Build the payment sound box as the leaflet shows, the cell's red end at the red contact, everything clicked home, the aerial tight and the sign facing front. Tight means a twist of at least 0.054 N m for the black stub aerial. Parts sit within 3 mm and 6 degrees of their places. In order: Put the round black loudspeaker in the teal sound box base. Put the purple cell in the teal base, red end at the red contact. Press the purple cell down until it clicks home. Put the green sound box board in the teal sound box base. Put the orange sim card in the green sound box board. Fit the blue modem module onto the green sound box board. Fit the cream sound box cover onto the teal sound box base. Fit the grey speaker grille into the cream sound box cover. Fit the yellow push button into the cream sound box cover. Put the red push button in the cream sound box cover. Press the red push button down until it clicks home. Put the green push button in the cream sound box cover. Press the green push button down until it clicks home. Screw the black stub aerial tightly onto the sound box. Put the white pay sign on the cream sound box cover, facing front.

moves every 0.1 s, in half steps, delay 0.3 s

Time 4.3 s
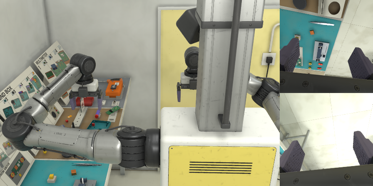C525 R550651553500600501600500494094e623641541 L443651538499600500600501494094e401641479

hold
R500498500 L500498500
R500492500e500492500 L500490500e500492500
R500482500e500482500 L500480500e500480500
R500472500e500470500 L500472500e500470500
R500464500e500464500 L500466500e500464500
R500456500e500456500 L500456500e500460502
R500448500e498452500 L500448502e502456506
R500446500e498450500 L500446502e502454504
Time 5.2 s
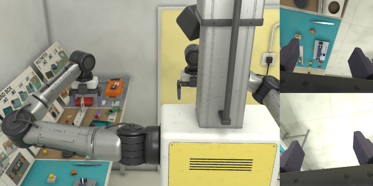C525 R550647553500600501600500494094e623635541 L443647538499600500600501494094e401636479

R500452500e500454500 L500452500e500454500
R500454500e500454500 L500456498e500454500
R500456500e500456500 L500456498e498456498
R500458500e500458500 L500458500e500458500
R500462500e500460500 L500460502e500460500
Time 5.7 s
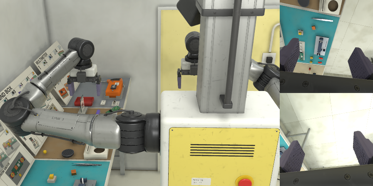C525 R550634553500600501600500494094e623623541 L443634538499600501600501494094e401624480

R500462500e500462500 L500462500e500462500
R500460500e500462500 L500462500e500462500
R500464500e500464500 L500464500e500464500
R500462500e500462500 L500462500e500462500
R500466500e500464500 L500466500e500464500
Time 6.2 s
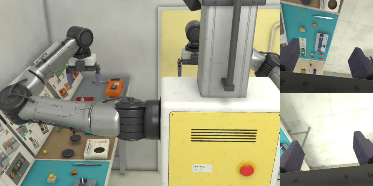C525 R550623553500600501600500494094e623612541 L443622538499600501600501494094e401614480

R500466500e500466500 L500468500e500466500
R500468500e500468500 L500468500e500468500
R500468500e500468500 L500466500e498466500
R500466500e500466500 L500466500e500464500
R500462500e500462500 L500464500e500464500
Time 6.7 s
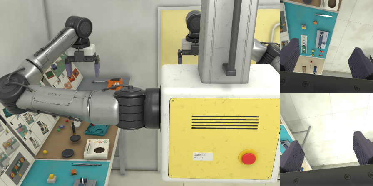C525 R550615553500600501600500494094e623603541 L443614538499600500600501494094e401605480

R500460500e500462500 L500462500e500462500
R500462500e500462500 L500462500e500462500
R500464500e500462500 L500462500e500462500
R500462500e500462500 L500462500e500462500
R500462500e500462500 L500462500e500462500
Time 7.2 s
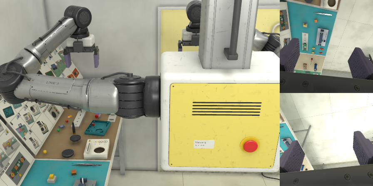C525 R550605553500600501600500494094e623594541 L443605538499600500600501494094e401595480

R500462500e500462500 L500462500e500462500
R500464500e500464500 L500464500e500464500
R500462500e500464500 L500462500e498462498
R500462500e500460500 L500462500e500460500
R500460500e500460500 L500460500e500460500
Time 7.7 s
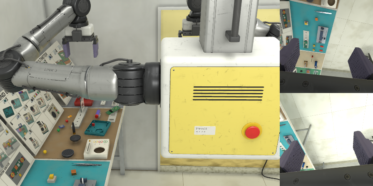C525 R550595553500600501600500494094e623584541 L443594538499600500600501494094e401586480

R500464500e500462500 L500462500e500462500
R500468500e500466500 L500468500e500462498
R500476500e502472500 L500476500e498466494
R500486500e502482500 L500486500e498478496
hold
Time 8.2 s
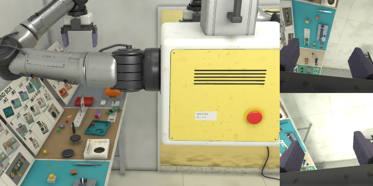C525 R550586553500600501600500494094e623575541 L443585538499600501600501494094e401576480

hold
hold
hold
hold
B500500501
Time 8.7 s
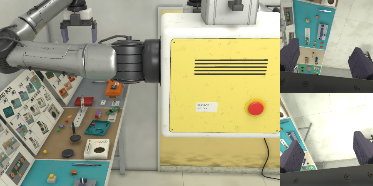C525 R550583553500600501600500494094e623573540 L443583538499600500600501494094e401573479

B501500504
B502500509
B503500515
B504500521
B506500526
B507499531
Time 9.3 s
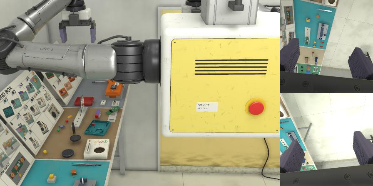C525 R547583554500600501600500497094e621572543 L441583536499600500600501497094e400573476

L500500500 B509499537
B511499543
B512499548
B514498552
B516497556
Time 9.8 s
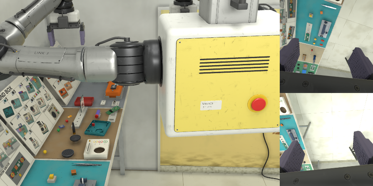C525 R533583557500600501599500510094e609572554 L430583526499600500599501510094e398573462

B518496561
B519495565
B521493569
B523491572
B524490576
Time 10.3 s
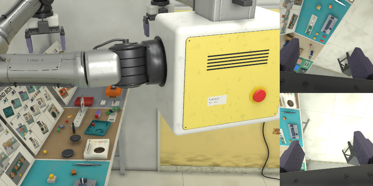C525 R513583559500600501596500529094e585572573 L417583509499600500596501529094e398573439

B525488579
B526485582
B527482584
B528480586
B528477588
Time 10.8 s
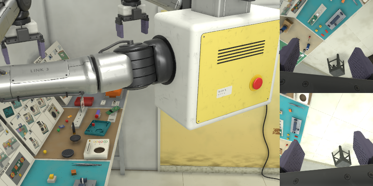C525 R484583558499600501583500556094e553572591 L408583482499600500583501556094e409573412

B527475590
B525473590
B524470592
B522468591
B521467592
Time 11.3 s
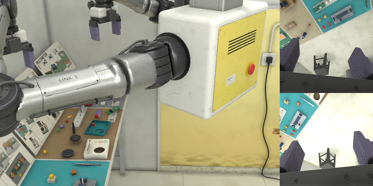C525 R460583551499600501561500579094e515572604 L412583455499600500561501579094e434573388

B519466591
B516466590
B513466589
B510466588
B507466587
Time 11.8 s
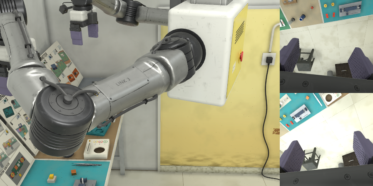C525 R447583540499600501535500594094e480572606 L429583434499600500535501594094e473573376

B505468584
B504470581
B502471578
B499473576
B498475573
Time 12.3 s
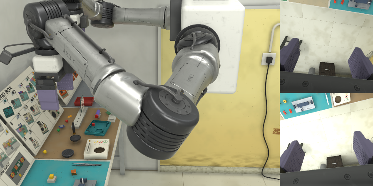C525 R443583523499600500505500600094e455572596 L458583416499600499505501600094e517573374

B497478569
B496480564
B496482560
B496484556
B496486552
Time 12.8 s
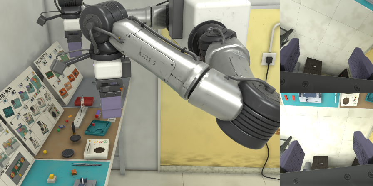C525 R447583507499600500480500598094e441572581 L489583408499600499480501598094e557573382

B496488547
B496490542
B496492536
B497494530
B497495525
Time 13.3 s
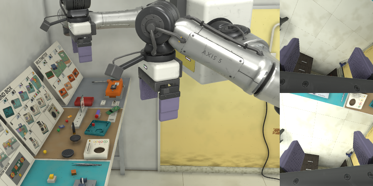C525 R455583495499600500461500592094e435572567 L515583405500600499461501592094e585573392

B498496520
B499497514
B499498508
hold
hold
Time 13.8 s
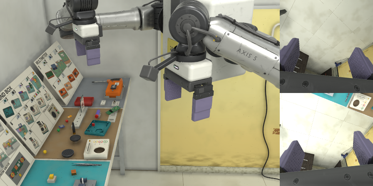C525 R459583490499600499455500589094e433572559 L525583405500600499455501589094e597573398

hold
hold
R500500500
hold
hold
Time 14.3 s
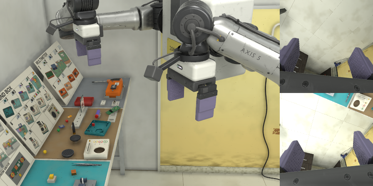C525 R459583490499600499455500589094e433572559 L526583405500600499454501589094e598573398

R494520516500500500470e490494524
R487542534e479484556 Le502496500
R475566552e473480584
R469578561e476478594
R465584567e480492596
R463584569
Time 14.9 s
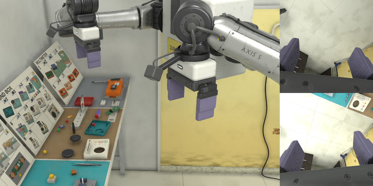C525 R458589494498600499455500589090e430570568 L526583405500600499454501589094e598573398

R463590569
R465590567
R467588565
R467588567
R467588567
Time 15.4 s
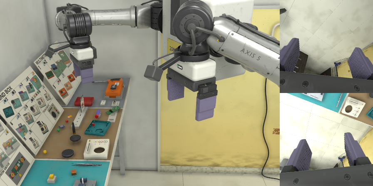C525 R448613513499600499454500589064e427576591 L526583405500600499454501589094e598573398

R467590569
R467588569
R465586571
R465584573
R467586573
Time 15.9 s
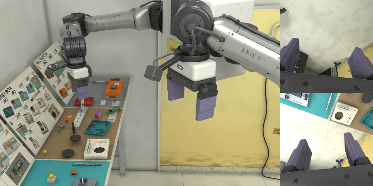C525 R440636530499600499454500589064e429588611 L526583405500600499454501589094e598573398

R469588571
R467590571
R467590571
R467588569
R469588569
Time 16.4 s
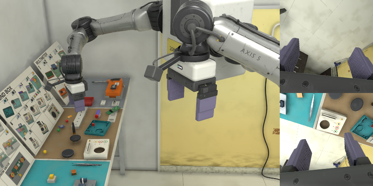C525 R432657547499600499454500589064e436596628 L526583405500600499454501589094e598573398

R469586567
R471584560
R475584552e512518510
R481582536
R486580522
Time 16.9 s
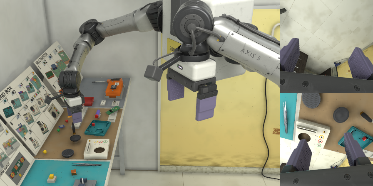C525 R424679564499600499454500589064e442602637 L526583405500600499454501589094e598573398

R494570510
R500556506
R502532502
hold
hold
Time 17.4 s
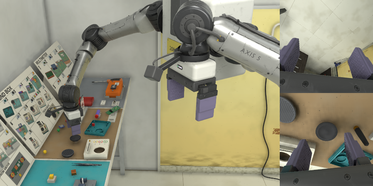C525 R421701572499600499454500589064e444609635 L526583405500600499454501589094e598573398

hold
R500514500
R500528500
R502534498
R502528498
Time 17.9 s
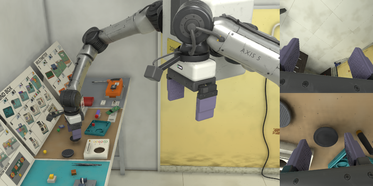C525 R421704572499600499454500589064e444610634 L526583405500600499454501589094e598573398

R500516500
hold
hold
R500500500500500500476
hold
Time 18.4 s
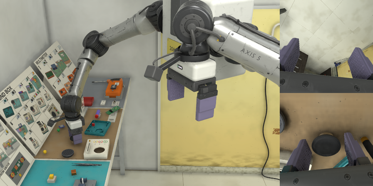C525 R421709572499600499454500589064e445613632 L526583405500600499454501589094e598573398

hold
hold
hold
hold
hold
hold
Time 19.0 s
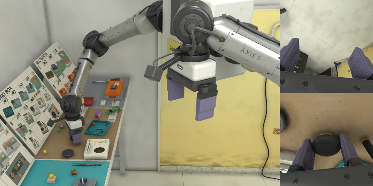C525 R421709572499600499454500589049e445613632 L526583405500600499454501589094e598573398

R506484506
R516470516500498500500
R539468535500496500500e511468548
R561476555500494500500e521468560
R575480565500492500500e529468570
R577482565500492500500e533470567
R571488561500492500500
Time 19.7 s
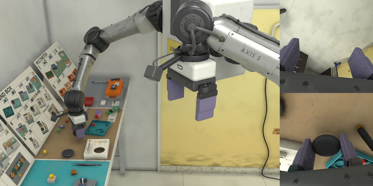C525 R428703578498600499452500588049e447608640 L526583405500600499454501589094e598573398

R563496555500492500500
R543514537
R520526516
R504522502
R500512498
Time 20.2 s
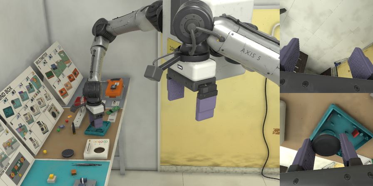C525 R445701592498600499447500585049e455603654 L526583405500600499454501589094e598573398

hold
hold
R500500500
hold
hold
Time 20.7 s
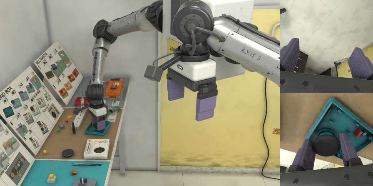C525 R446705593498600499447500585049e455605653 L526583405500600499454501589094e598573398

R500504500
R500508500498498498500
R500510498
R500508500
R500508500
R500506500
R500504500
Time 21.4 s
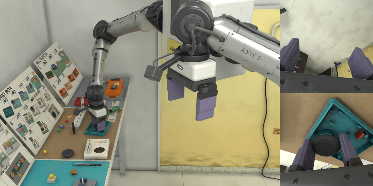C525 R446706593499600498446501584049e455605652 L526583405500600499454501589094e598573398

hold
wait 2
R500502500
R500502500502500500514
R500502500500500500507
hold
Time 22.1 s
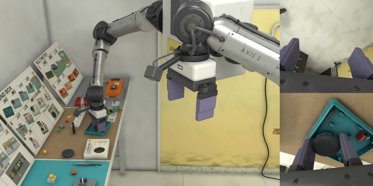C525 R446708593499600498446501584049e455606652 L526583405500600499454501589094e598573398

hold
R500496500
R500474500
R498452508500494500500
R489456542500468502500
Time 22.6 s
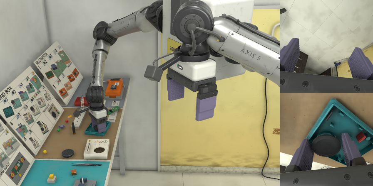C525 R446708593499600498446501584056e455606652 L526583405500600499454501589094e598573398

R479476578502442502476
R478496598502428500500
R476504600500424500500
R476506602500422500500
R480508600500426500500
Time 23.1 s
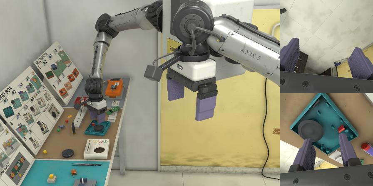C525 R442700606499600499421500561038e459596661 L526583405500600499454501589094e598573398

R485514580502440500500
R491520552500460500500
R496516522500480500500
R498508508
hold
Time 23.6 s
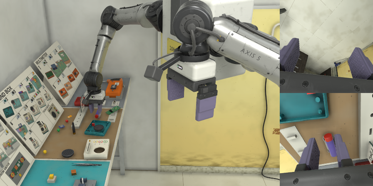C525 R438704628500600498400500508032e464591666 L526583405500600499454501589094e598573398

hold
R502512498e490506490
R504524498502500500500
R502528498
R502524500
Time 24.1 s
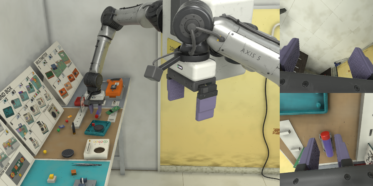C525 R438705628500600498400500507032e463591666 L526583405500600499454501589094e598573398

R500516500
R498510500
hold
hold
R500500500500498500477
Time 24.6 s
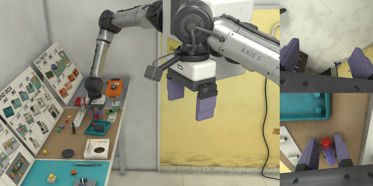C525 R438710628500600499400500507032e461594663 L526583405500600499454501589094e598573398

hold
R500500500500500500500
hold
hold
hold
hold
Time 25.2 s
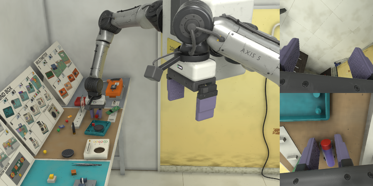C525 R438710628500600499400500507027e461595663 L526583405500600499454501589094e598573398

hold
R498500500500500500515
R498500500500500500504
R498498500
R496496500
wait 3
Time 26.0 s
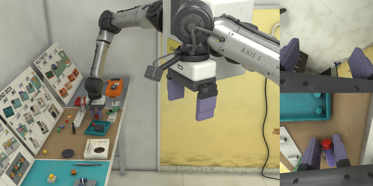C525 R438710628500600499400500507029e461594663 L526583405500600499454501589094e598573398

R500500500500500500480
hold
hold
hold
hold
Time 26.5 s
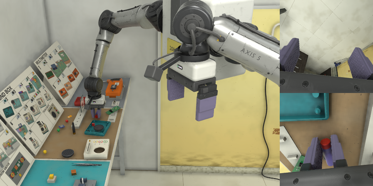C525 R438710628500600499400500507017e461594663 L526583405500600499454501589094e598573398

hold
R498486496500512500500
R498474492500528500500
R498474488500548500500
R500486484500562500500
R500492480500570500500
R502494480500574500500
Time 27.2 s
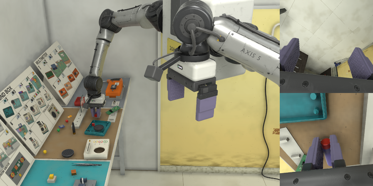C525 R438707627500600499402500520017e462592664 L526583405500600499454501589094e598573398

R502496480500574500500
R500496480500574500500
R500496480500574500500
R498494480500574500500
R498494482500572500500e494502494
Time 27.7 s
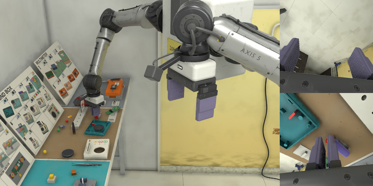C525 R438704622499600499438500578008e462594664 L526583405500600499454501589094e598573398

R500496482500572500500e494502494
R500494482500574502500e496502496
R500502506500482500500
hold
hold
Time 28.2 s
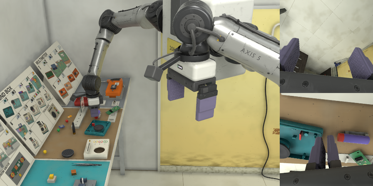C525 R438703617499600500498500600008e461595663 L526583405500600499454501589094e598573398

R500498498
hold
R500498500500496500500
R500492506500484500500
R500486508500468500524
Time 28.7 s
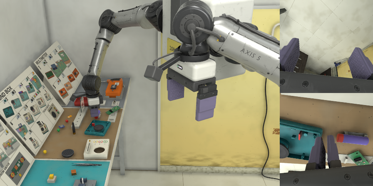C525 R437703618499600500477500597008e462594663 L526583405500600499454501589094e598573398

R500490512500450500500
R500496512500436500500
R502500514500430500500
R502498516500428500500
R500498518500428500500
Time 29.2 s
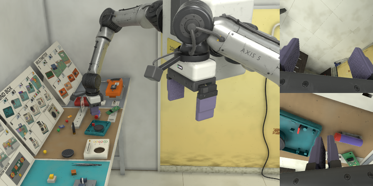C525 R437702620499600499452500588008e463592665 L526583405500600499454501589094e598573398

R500500516500428500500
R502502514500430500500
R504504514500436500500
R502512510500450500500
R500516506502466500500
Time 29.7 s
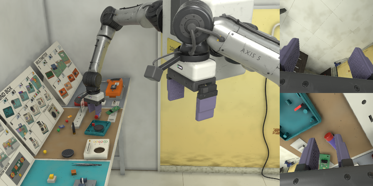C525 R438701624500600499409500541032e464591666 L526583405500600499454501589094e598573398

R500512502
R500504500500496500500
hold
hold
R498512500500500500500
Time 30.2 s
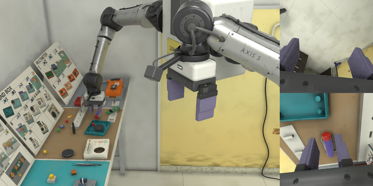C525 R438704626500600499401500510032e463592666 L526583405500600499454501589094e598573398

R498524502
R500530502
R502526502
R502518500
R500508500
